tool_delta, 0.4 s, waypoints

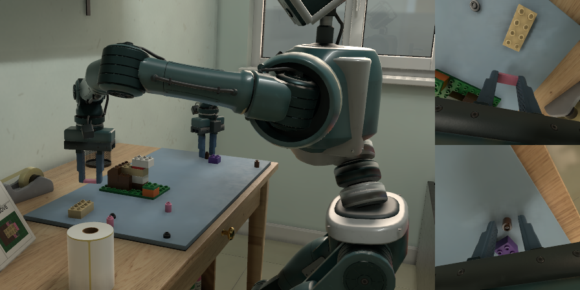R -20 417 1625, 0 100 0, 70 0 71, 36. L -294 373 1171, -1 100 0, -100 -1 4, 31. Base. Camera 449, 1 23 97, 100 -4 0

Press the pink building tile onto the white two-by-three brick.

R500500500 L489486465501501522469 B500500500
